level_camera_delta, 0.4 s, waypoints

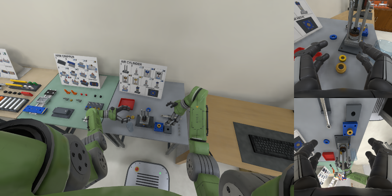R 152 649 333, -40 91 6, -14 0 -99, 119, tips 18 -68 146, 18 68 147, -18 68 147, -18 -68 147. L -145 758 391, 95 27 14, 14 0 -99, 72, tips 18 44 147, 18 -44 146, -18 -44 147, -18 44 147. Base. Camera 829, 0 81 59, 100 0 0

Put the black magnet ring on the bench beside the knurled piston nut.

R500500500t500500500i500500500m500500501r500501501 L531470491500510504502t500501500i500498500m500499500r500501500 B500500500
